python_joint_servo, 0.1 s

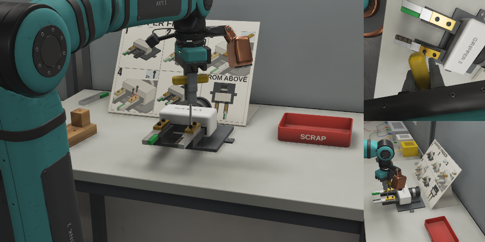R joints 11 -11 106 0 85 50, 533 -92 155, 0 1 -100, 88 48 0, 17. Base. Camera -666 -395 536, 91 25 -34, 26 -97 -2
arm.servo_j([0.196, -0.196, 1.852, 0.007, 1.482, 0.871])
arm.gripper.move(0.017)
base.move(0.000, 0.000, 0.000)

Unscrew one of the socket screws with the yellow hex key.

arm.servo_j([0.193, -0.195, 1.852, 0.003, 1.483, 1.546])
arm.gripper.move(0.000)
